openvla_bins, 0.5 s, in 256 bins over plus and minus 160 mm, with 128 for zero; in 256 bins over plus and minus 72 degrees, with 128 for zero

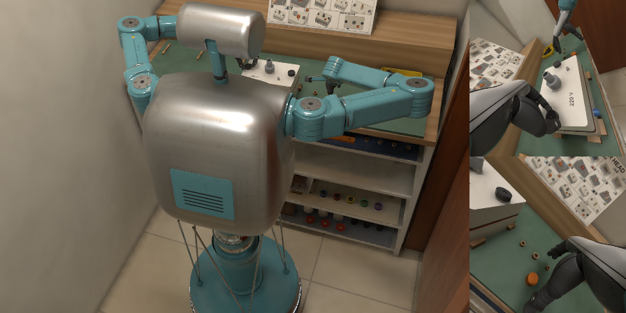R 354 -224 1629, 10 66 75, 32 -73 60, 96, tips 15 -12 123, 21 102 125, 4 106 125. L 51 -347 1711, 11 66 74, -97 24 -7, 12, tips 18 -29 125, 16 -66 125, 6 -45 66. Base. Camera 1984, -10 -66 -74

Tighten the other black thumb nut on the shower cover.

128 128 128 128 128 128 255 128 128 128 128 128 128 128 128 128 128 128 129 134 167 173 0 128 123 127 129 133 126 128 128 126 128 128 128
